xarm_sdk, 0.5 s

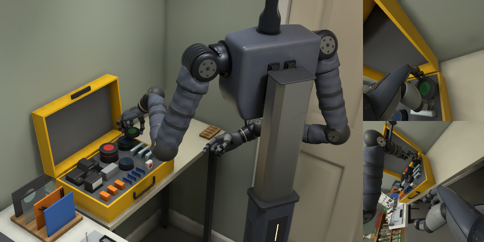R 174 112 159, -51 85 -9, 78 42 -47, 35, tips 15 12 124, 15 81 125, 7 44 74, -10 41 66, -21 39 59. L 442 355 140, 1 0 -100, -56 -83 -1, 61, tips 15 -10 125, 24 -85 125, 6 -86 125, -10 -43 56, -22 -42 51. Base. Camera -1263 836 1290, 78 -32 -53, -37 -93 3
right.set_servo_cartesian([174.0, 112.0, 159.3, -100.9, -61.7, 40.6])
right.set_gripper_position(313)
right.move_thumb(14.9, 12.3, 124.3)
right.move_index(14.6, 81.3, 125.2)
right.move_middle(6.5, 43.9, 73.8)
right.move_ring(-9.8, 40.5, 65.6)
right.move_little(-21.1, 38.7, 59.4)
left.set_servo_cartesian([441.9, 355.0, 140.3, -179.7, -0.2, -34.1])
left.set_gripper_position(537)
left.move_thumb(15.3, -10.0, 124.6)
left.move_index(24.0, -85.2, 125.4)
left.move_middle(5.9, -86.0, 125.4)
left.move_ring(-10.1, -43.2, 55.8)
left.move_little(-21.9, -41.7, 51.2)
base.move(0.0, 0.0, 0.0)

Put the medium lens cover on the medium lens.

right.set_servo_cartesian([174.3, 111.9, 159.2, -100.9, -61.7, 40.6])
right.move_thumb(15.0, 12.2, 124.3)
right.move_index(14.6, 81.5, 125.2)
right.move_middle(6.5, 44.0, 73.8)
right.move_ring(-9.9, 40.6, 65.4)
right.move_little(-20.8, 38.7, 59.4)
left.set_servo_cartesian([428.0, 390.8, 135.0, -179.9, 0.3, -27.3])
left.set_gripper_position(409)
left.move_thumb(16.2, -33.2, 121.4)
left.move_index(22.8, -74.4, 125.1)
left.move_middle(6.0, -74.1, 123.5)
left.move_ring(-10.4, -42.6, 55.9)
left.move_little(-21.2, -40.8, 52.1)
